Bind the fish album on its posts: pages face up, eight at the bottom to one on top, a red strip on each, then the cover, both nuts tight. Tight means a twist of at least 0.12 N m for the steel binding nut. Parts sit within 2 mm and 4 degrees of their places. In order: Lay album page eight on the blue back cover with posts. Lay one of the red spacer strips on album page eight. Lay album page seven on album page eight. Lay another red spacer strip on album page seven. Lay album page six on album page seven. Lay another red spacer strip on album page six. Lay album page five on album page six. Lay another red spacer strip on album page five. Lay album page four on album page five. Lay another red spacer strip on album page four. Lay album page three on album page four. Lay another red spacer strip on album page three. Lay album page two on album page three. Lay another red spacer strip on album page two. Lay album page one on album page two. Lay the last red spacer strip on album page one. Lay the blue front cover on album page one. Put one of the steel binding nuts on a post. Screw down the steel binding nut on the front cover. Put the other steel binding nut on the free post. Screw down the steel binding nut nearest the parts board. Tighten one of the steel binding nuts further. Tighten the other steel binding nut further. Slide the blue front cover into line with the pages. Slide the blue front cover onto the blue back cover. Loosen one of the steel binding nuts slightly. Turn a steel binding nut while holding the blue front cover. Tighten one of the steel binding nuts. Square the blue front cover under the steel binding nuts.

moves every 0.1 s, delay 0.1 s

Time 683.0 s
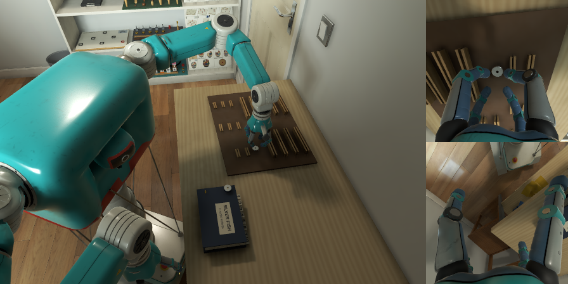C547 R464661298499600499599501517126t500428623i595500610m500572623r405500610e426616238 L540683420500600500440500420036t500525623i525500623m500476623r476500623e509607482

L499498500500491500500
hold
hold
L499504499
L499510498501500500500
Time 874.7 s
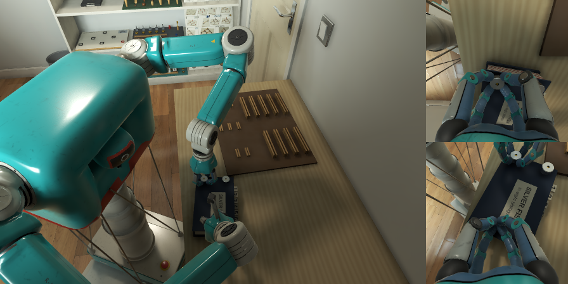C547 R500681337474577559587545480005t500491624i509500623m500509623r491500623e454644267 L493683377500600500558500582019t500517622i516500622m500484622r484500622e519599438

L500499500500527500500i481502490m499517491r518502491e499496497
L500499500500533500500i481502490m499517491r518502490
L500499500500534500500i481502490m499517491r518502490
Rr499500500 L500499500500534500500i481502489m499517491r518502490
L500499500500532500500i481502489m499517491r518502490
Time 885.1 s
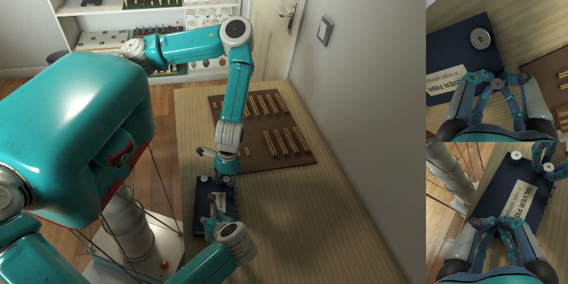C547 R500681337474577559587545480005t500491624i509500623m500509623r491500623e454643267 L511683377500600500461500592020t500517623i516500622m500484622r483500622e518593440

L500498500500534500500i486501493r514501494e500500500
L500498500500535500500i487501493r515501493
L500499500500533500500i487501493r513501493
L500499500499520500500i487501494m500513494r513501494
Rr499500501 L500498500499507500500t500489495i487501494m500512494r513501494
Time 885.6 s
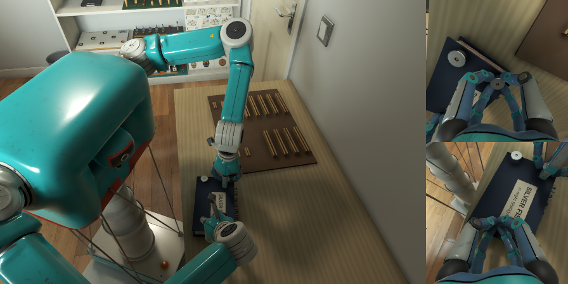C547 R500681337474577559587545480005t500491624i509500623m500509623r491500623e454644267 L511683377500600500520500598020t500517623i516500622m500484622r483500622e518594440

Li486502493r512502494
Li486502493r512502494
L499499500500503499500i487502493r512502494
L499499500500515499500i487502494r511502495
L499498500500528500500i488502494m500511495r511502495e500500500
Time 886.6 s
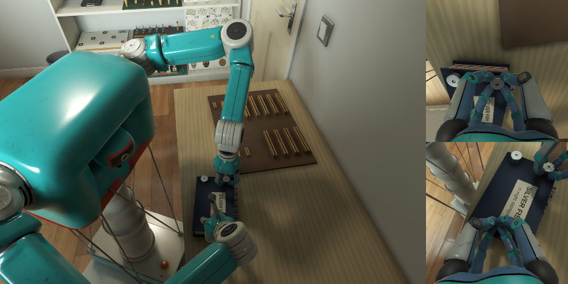C547 R500681337474577559587545480005t500491624i509500623m500509623r491500623e454643267 L511683377500600500568500573020t500516623i516500622m500483622r483500622e518595441

Li489502495m500511495r510502495
L499498500500503500500i489502495m500510495r510502495
L499498500500515500500i489502495r510502495e500499500
L499499499500528500500i489502495r510502495
L499499499499533500500i489502495r511502495e500500500
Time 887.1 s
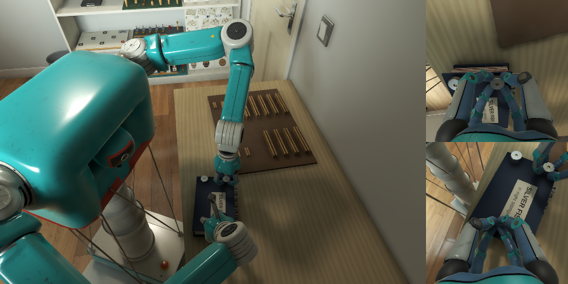C547 R500681337474577559587545480005t500491624i509500623m500509623r491500623e454643267 L511683377500600500579500562020t500516623i516500622m500483622r482500622e518595441

L499498499499532500500i489502495m500511495r512502495
L499498499500520500500t500489495i487502494m500512495r512502495
L499498499500508500500i487502494r512502495
Li487502494r512502495
Li488502494m501511495r511502495
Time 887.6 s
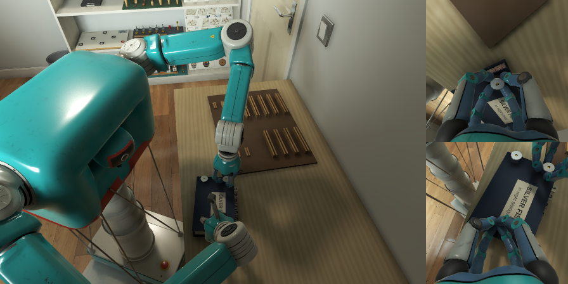C547 R500681337474577559587545480005t500491624i509500623m500509623r491500623e454643267 L511683377500600500596500529020t500517623i516500622m500483622r483500622e518596441

R499499500 Lt500490495i489502495m501510496r510502496
R499495500 Lt500491495i490502495m501509496r509502496
R499490500 Li491502495m501508496r509502496
R499489500m500502501 Li491502495m501508496r509502496
R499492500m500498499r501500500 Lt500490495i489502495m501510496r510502495
R499495500m500496498r501500499 Lt500488494i486503494m501513494r513503494
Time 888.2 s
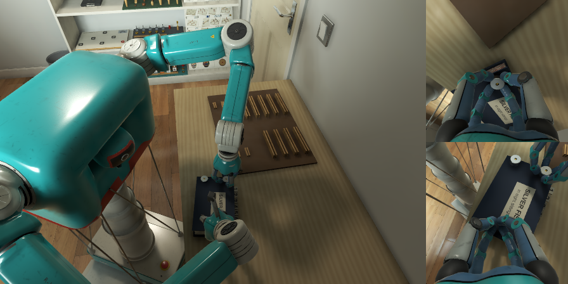C547 R500679337474577559587545480009t500491624i509500623m500513625r490500624e454642266 L511683377500600500596500529020t500517623i516500622m500483622r483500622e518596441

Lt500487494i485503493m501515493r514503493
Lt500487493i485503492m501514493r514503493
Li486503492m501514493r514503493
L499498500500502499500t500488494i487503493m501512494r513503494
L499498500500514499500t500489494i487503493m501512494r512503494
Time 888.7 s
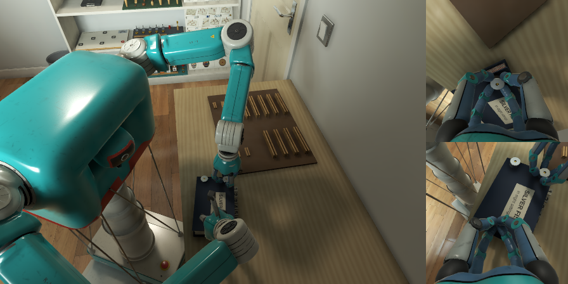C547 R500678337474577559587545480005t500491624i509500623m500509623r491500623e454642266 L511683377500600500596500528020t500516622i516500622m500483622r483500622e518596441

L499498499500525500500i487503494m501512494r513503494
L499498499500519500500t500488494i487503494m501512494r513503494
Li486503493m501513494r513503494
Li486503493m501513494r513503494
Li486503493m501513494r513503494
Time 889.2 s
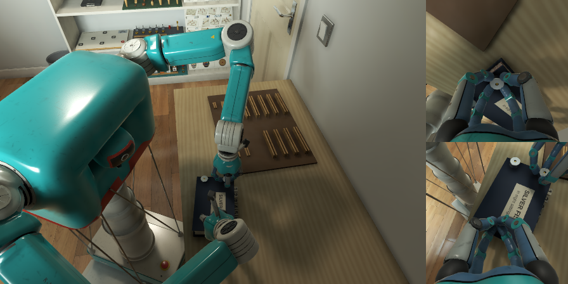C547 R500678337474577559587545480005t500491624i509500623m500509623r491500623e454642266 L511683377500600500600500504020t500516622i516500622m500483623r483500622e518596441

Li486503493m501513494r512503494
R499501500 Lt500489495i486503493m501513494r512503494
R499504500 Li486503493m501513494r512503494
R499507501 Li487503493m501512494r512503494
R499509501 Li488503494m501512495r511503495
R499508500 Lt500490495i488503494m501511495r510503495
R499506500 L499499500500503500500i489503494m501510495r510503495
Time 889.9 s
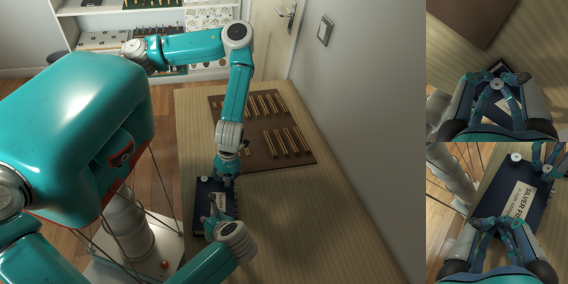C547 R500681338474576559587545480005t500491624i509500623m500509623r491500623e454643267 L511683377500600500600500504020t500516623i516500622m500483623r483500622e518596441

L499499500500511500500t500491495i489503495m501510495r509503496
Rr499500501 L499498500500519500500i489502495m501509496r509503496e500499501
L499498500500522501500i489502495m501510496r509503496
L498498500500522501500t500489495i487503494m501512495r511503495
Rm500502502r498500502 L498498500499514500500t500488494i486503493m501514493r513503494
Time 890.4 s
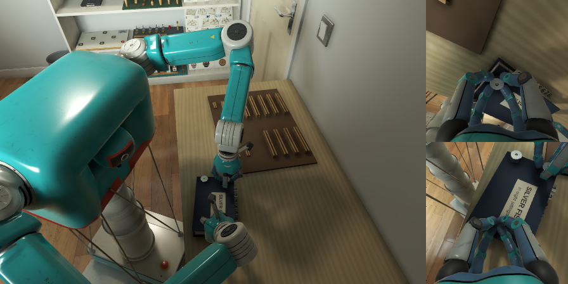C547 R500682338474576559587545480003t500491624i509500623m500507622r492500622e454644267 L511683377500600500598500481020t500516622i516500622m500482623r482500622e518596442

Li486503493m501514493r513503494
R498499500m500503502r497500502 L499498500500501500500t500489494i486503493m501513494r512503494
R498494500 Li487503493m501512494r512503494
R498489500 Lt500490495i487503494m501512495r511503495
R499487500 Li487503494m502512494r512503495
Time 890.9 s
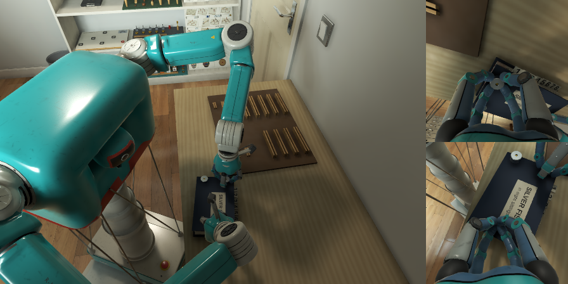C547 R500681337474577559587545480005t500491624i509500623m500509624r491500624e454643267 L511683377500600500595500469020t500516622i516500622m500483623r483500622e519597442

R499491500m500499499r501500499 Lt500489494i487503493m502513494r512503494
Lt500489495i487503493m502513494r512503494
Li487503493m502512494r512503494
Lt500490495i487503494m502512494r511503495
Li488503494m502512494r511503495
R499501500 Li489502495m502511495r510503495
R500503500 Lt500491495i489502494m502510495r510503495
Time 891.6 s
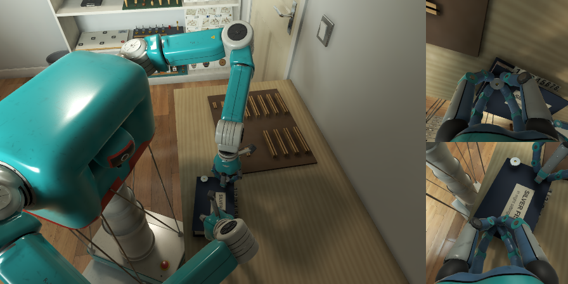C547 R500678337474577559587545480005t500491624i509500623m500509623r491500623e454642266 L511683377500600500595500469020t500516622i516500622m500483623r483500622e518597442

R499505501 Li489502494m502510495r510502495
R499507501 Li489502495m502510496r510502496
R499506500 Lt500489495i488502494m502512494r511503495
R499504500 Lt500488494i486503493m502514493r513503493
Li485503493m502515493r514503493
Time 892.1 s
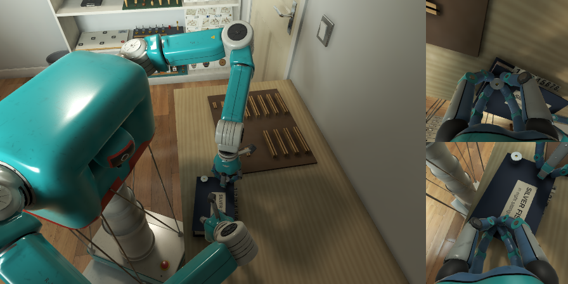C547 R500681337474576559587545480005t500491624i509500623m500509623r491500623e454644267 L511683377500600500595500469020t500516622i516500622m500483623r483500622e518597442

Li486503493m502514493r513503493
Lt500489494i486503493m502514493r513503494
Li487503493m502513493r512503494
L499498500500504500500t500489495i487503494m502513494r512503495
L499498500500520500500i487503494m502513494r512503495e500499499
L499498500500534500500i487503493m502513493r512503494
Rm500501501 L498499500500525500500i487503494m502513494r512503494
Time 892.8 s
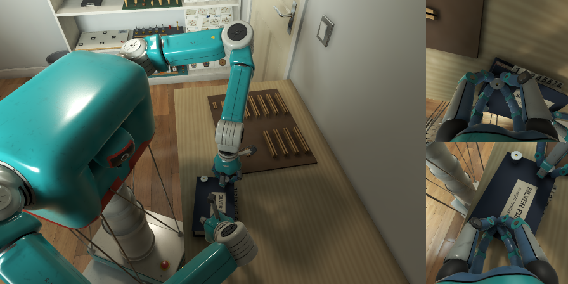C547 R500681337474577559587545480004t500491624i509500623m500508623r491500623e454644267 L511683377500600500590500457020t500516623i516500622m500483623r483500622e518597442

L498499500500509500500t500491495i489502495m502512494r511502494
Li490502495m502510495r510502495
Lt500492496i491502496m502510496r508502496
L498499500500504500500i489502495m502510496r509502496
Rr499500501 L498499500500520500500t500490495i488502494m502512495r511502495e500500500
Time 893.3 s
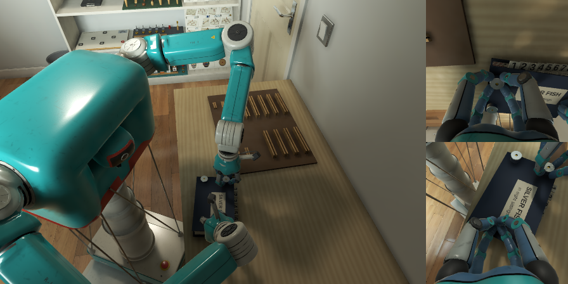C547 R500681337474577559587545480004t500491624i509500623m500508623r491500623e454643267 L511683377500600500579500438020t500516622i516500622m500483623r483500622e519597442

L499499500500534500500i488502494m502512494r511502495
L499499500500525500500i488502494m502512494r510502495
L498499501500509500500i488502494m502512494r510502495
Li488502494m502512494r510502495
Rm500502501 Li488502494m502512494r510502495
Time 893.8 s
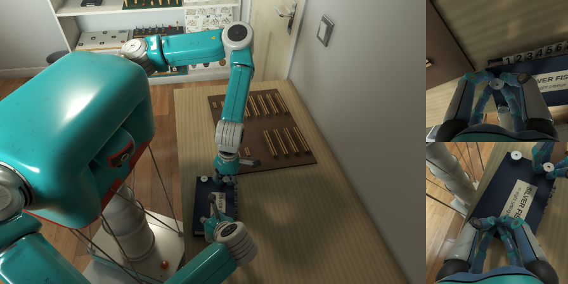C547 R500681337474577559587545480004t500491624i509500623m500508623r492500623e454644267 L511683377500600500553500415020t500516622i516500622m500483623r483500622e519597442

L499498501500504500500i487502494m502513494r511502495
L499498501500520500500i487502493m502513494r511502495e500499501
L499499500500534500500i487502493m502513494r511502495
L499499500500525500500i487502493m502512494r511502495
Lt500489495i487502494m502513494r511502495
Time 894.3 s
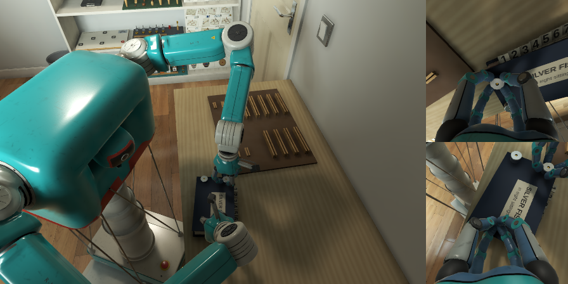C547 R500681337474577559587545480004t500491624i509500623m500508623r492500623e454644267 L511683377500600500528500404020t500516622i516500622m500483623r483500622e519598442

L498499501500502500500i487502494m502514494r512502495
Li487502494m502514494r512502495
Lt500493496i490502495m502511495r509502496
Lt500497499i496501499m501504499r503501499
Rm500503501 L499498501t500501500i501500500m500499500r499500500
Rr498500501 Lt500502500i502500500m500498500r498500500
Rr498500500 Lt500503500i503500500m500497500r496500500
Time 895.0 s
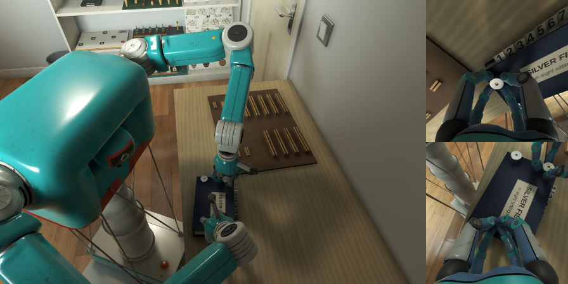C547 R500681337474577559587545480004t500491624i509500623m500508623r492500623e454644267 L511683377500600500520500402022t500517623i517500623m500482623r482500622e519598442

Lt500504500i503500500m500496500r495500500
Lt500506500i505500500m500495500r495500500
Rr498500501 Li505500500r496500501
Lm500497500
hold
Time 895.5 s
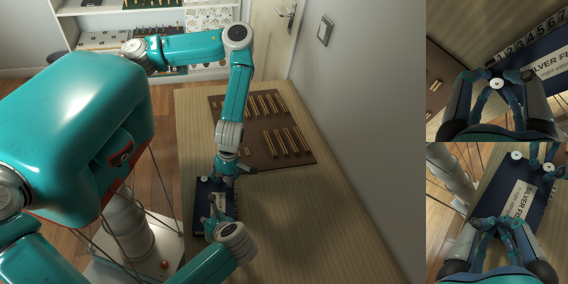C547 R500681337474577559587545480004t500491624i509500623m500508623r491500623e454644267 L511683377500600500520500402034t500524623i523500623m500477623r477500622e519598442

L499499500500496500500t500501500
L499499500500475500500e499496498
Re501498499 L500498500500453500500
L500497501500443500500
L500498501500442500500
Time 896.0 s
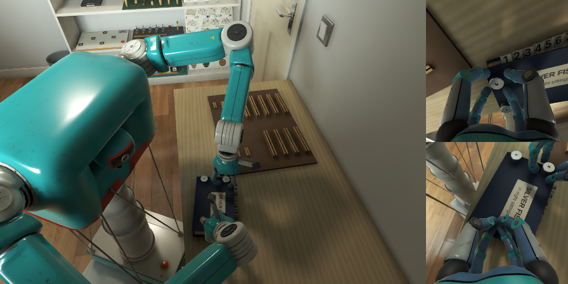C547 R500681337474576559587545480004t500491624i509500623m500508623r491500623e454644267 L511683377500600500554500416037t500525623i524500623m500475623r475500623e518596442

Rm500503502 L499499501500441500500
Rr498500502 L500498500500441500500
L500498500501441500500e499495497
L499498500501441500500
Rr498500501 L499498500500441500500
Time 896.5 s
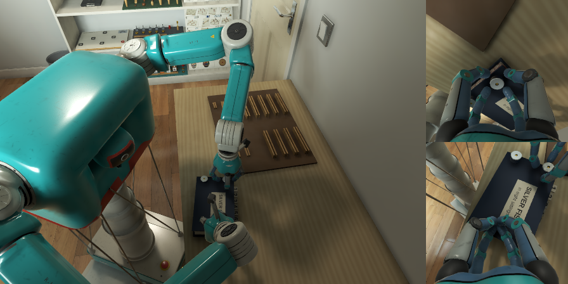C547 R500681337474577559587545480004t500491624i509500623m500508623r491500623e454643267 L511683377500600500599500512037t500525623i525500623m500475623r475500623e518595441

L500498500500441500500
L500498500500441500500e499496497
L499498500500445500500
Rm500504502 L499499500500466500500
L499499501500488500500
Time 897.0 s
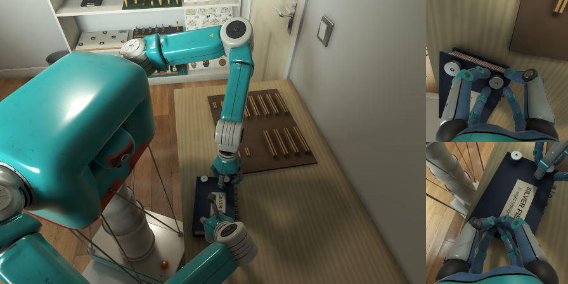C547 R500681337474577559587545480004t500491624i509500623m500508623r491500623e454643267 L511683377500600500534500594037t500525623i525500623m500475623r475500623e518594441

hold
Rm500504501 L500498500
hold
L499499500
L499500500t500496500i497500500m500504500r504500500
Rr497500501 Lt500495500i496500500m500505500r505500500
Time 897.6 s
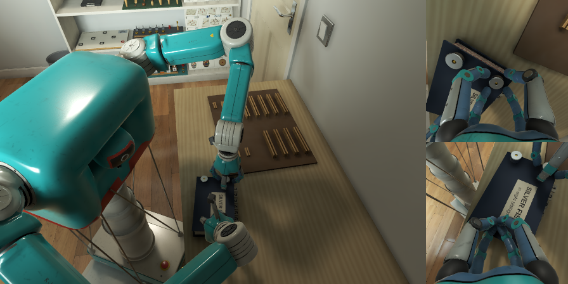C547 R500681337474577559587545480005t500491624i509500623m500509623r492500623e454643267 L511683377500600500524500597037t500525623i525500623m500475623r475500623e518594441

Lm500505500r505500500
Lt500495500i496500500m500505500r505500500
Rr497500501 Lt500495500i496500500m500505500r505500500
Rm500504502 Lt500495500i496500500m500505500r505500500
Lt500499500i496500500m500506500r506500500
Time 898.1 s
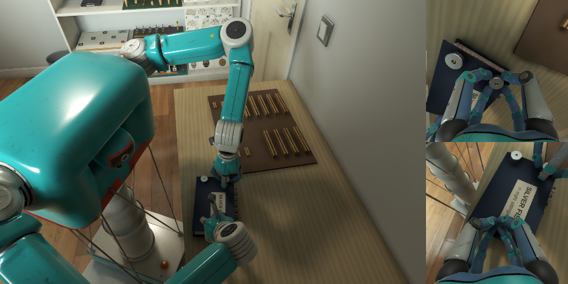C547 R500681337474577559587545480005t500491624i509500623m500509623r491500623e454643267 L511683377500600500524500597024t500518623i520500623m500481623r481500623e518594441

Lt500501500i501500500m500501500r506500500
Lt500496498i495500498m500506497r505500497
Lt500490496i489500495m500511494r510500494
Lt500486494i483500492m500517491r516500491
Li483500492m500517491
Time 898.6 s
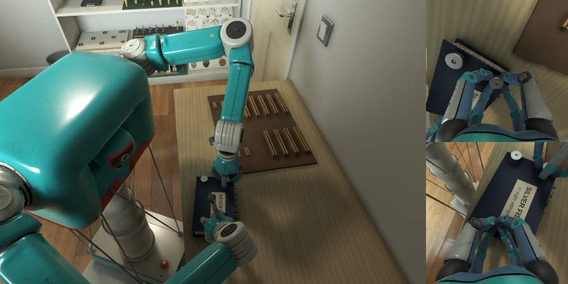C547 R500681337474576559587545480005t500491624i509500623m500509623r491500623e454643267 L511683377500600500524500597021t500517623i518500623m500483623r484500623e518594441

Lt500488494i484500492r516500492
hold
L499499501500501500500
L499499501500507500500
Rm500504503 L499499501500514500500
L499499500500517500500
L499499500500516500500e500500499
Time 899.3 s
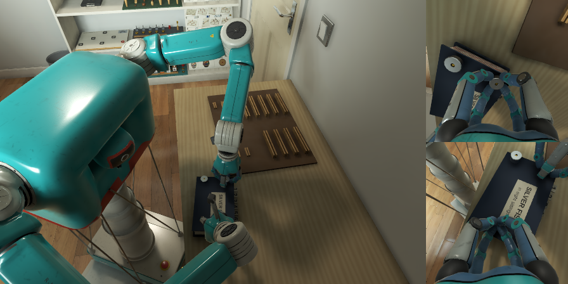C547 R500681337474576559587545480005t500491624i509500623m500509623r491500623e454643267 L511683377500600500534500594019t500516623i517500623m500483623r484500623e518595441

L499499500500510500500
hold
Rm500505502
hold
L499499500500503500500
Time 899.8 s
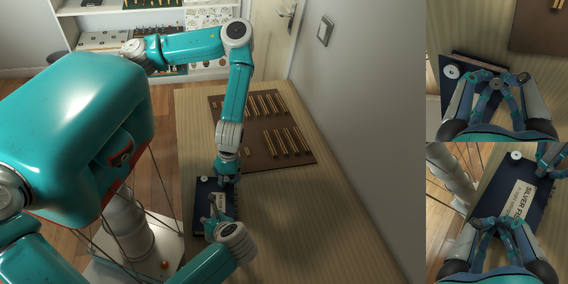C547 R500681337474577559587545480004t500491624i509500623m500508624r491500623e454643267 L511683377500600500548500588019t500516623i517500623m500483623r484500623e518594441

L499499500500514500500
L499499500500523500500
Rm500505502 L499499501500517500500
Rm500505501
hold
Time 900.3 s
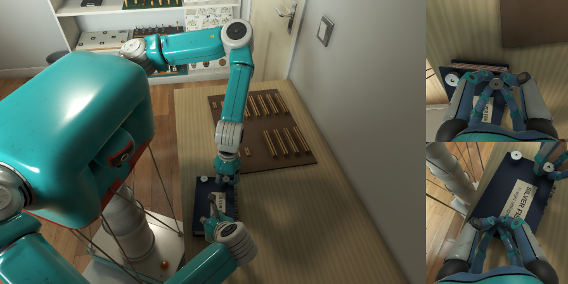C547 R500681337474577559587545480004t500491624i509500623m500508624r491500623e454643267 L511683377500600500566500575019t500516623i517500623m500483623r484500623e518595441

hold
R499495501m500505502
R499489501
R499489500m500502501r499500501
R499492500m500498499r501500500 L499499501500501500500
Rm500496499r502500499
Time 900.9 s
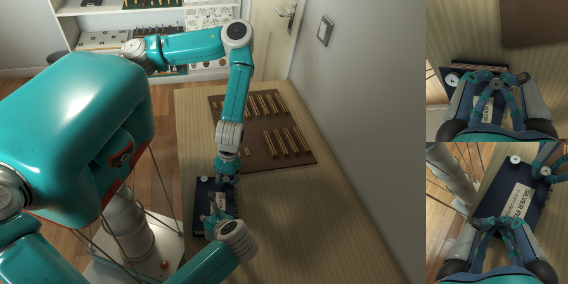C547 R500679337474577559587545480009t500491624i509500623m500513625r489500624e454642266 L511683377500600500566500575019t500516623i517500623m500483623r484500623e518595441

hold
R499498500m500498499
hold
L499499500500502500500
L499499500500509500500
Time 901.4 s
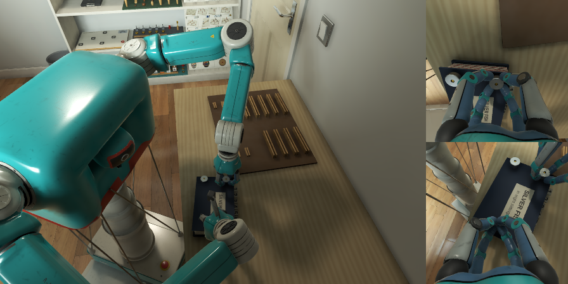C547 R500678337474577559587545480005t500491624i509500623m500509623r491500623e454641266 L511683377500600500567500575019t500516623i517500623m500483623r484500623e518595441

L499499501500516500500e500499500
L499499501500512500500
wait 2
L499499500500501500500
hold
Lt500492496i488500494m501513494r512500494
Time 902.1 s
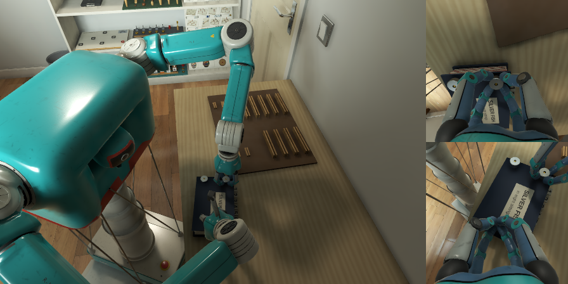C547 R500678337474577559587545480005t500491624i509500623m500509623r491500623e454641266 L511683377500600500577500563020t500516623i517500623m500483623r485500623e518595441

Lt500497499i496500498m500505498r504500498
Lt500501500i501500500m500499500r499500500
Lt500502500i502500500m500498500r498500500
Lt500503500i503500500m500497500r497500500
L499499501t500504500i504500500m500496500r496500500
Lt500508500i505500500m500493500r491500500
Lt500508500m500493500r491500500
Lt500507500m500496500r491500500
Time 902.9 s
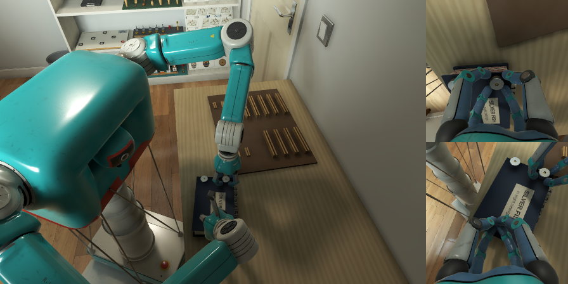C547 R500678337474577559587545480005t500491624i509500623m500509623r491500623e454641266 L511683377500600500578500563033t500523623i523500623m500477623r478500623e518595441

Lt500505500
L499497500t500501500
L499490500t500498500
L499484500t500497500r501500500
L495485500500497500500r503500500
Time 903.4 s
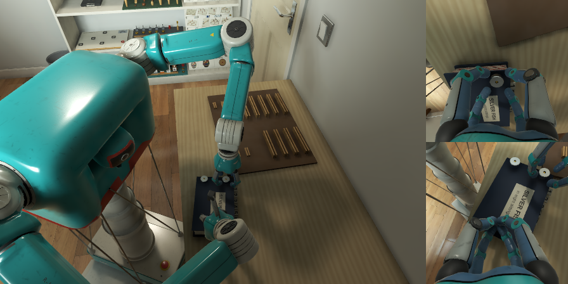C547 R500678337474577559587545480005t500491624i509500623m500509623r491500623e454641266 L511681377500600500578500563039t500527623i525500623m500474623r471500623e518594441

L488491501500492500500
L479495501500478500500r503500500
L472498500500462500500e497491490
L469499500500453500500
L471499501501449500500
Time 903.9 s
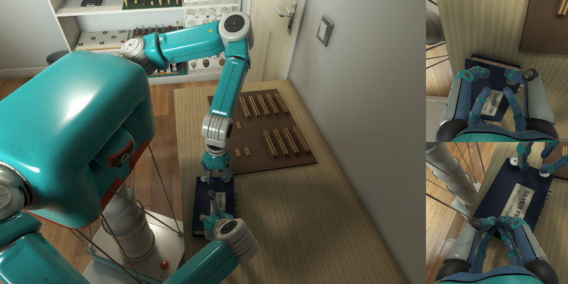C547 R500678337474577559587545480005t500491624i509500623m500509623r491500623e454641266 L501678377500600500545500589038t500525623i525500623m500474623r475500623e517590440

L478499501501447500500
L486500501500448500500
L493501501500457501500e499498496
L498503501500467501500
L500506500500482500500
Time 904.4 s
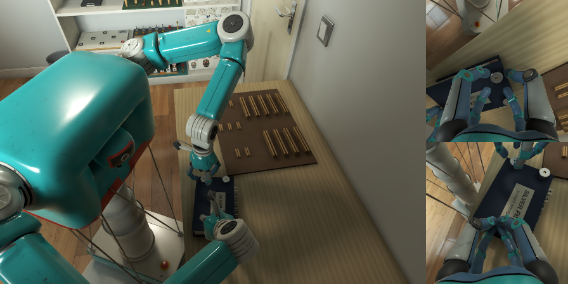C547 R500678337474577559587545480005t500491624i509500623m500509623r491500623e454641266 L493678377500600500458500591038t500525623i525500623m500474623r475500623e516588436

L500510500500494500500
L499508500
L499504500
L499501500
hold
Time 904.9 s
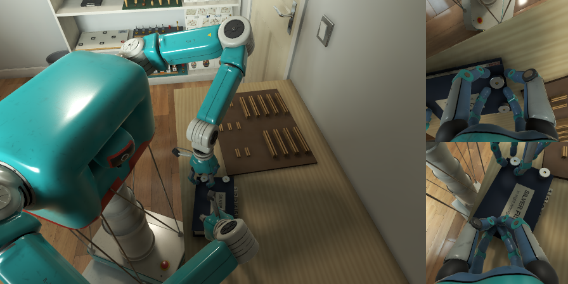C547 R500678337474577559587545480005t500491624i509500623m500509623r491500623e454641266 L493683377500600500449500586038t500525623i525500623m500474623r475500623e517590434

hold
L499500500
Lt500496500i496500500m500504500r503500500
Lr504500500
Lt500495500i495500500m500505500
Lt500495500i495500500m500505500r504500500
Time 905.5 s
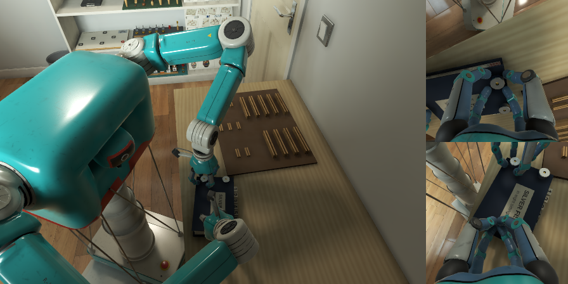C547 R500678337474577559587545480005t500491624i509500623m500509623r491500623e454641266 L493683377500600500449500586031t500522623i522500623m500477623r478500623e517591434

Lt500495500i495500500m500505500r504500500
Lt500495500i495500500m500505500r504500500
Lt500501500i495500500m500505500r504500500
Lt500501500i500500499m500505500r504500500
Lt500496499i496500499m500503499r502500499
Lt500491497i490500496m500509496r508500496
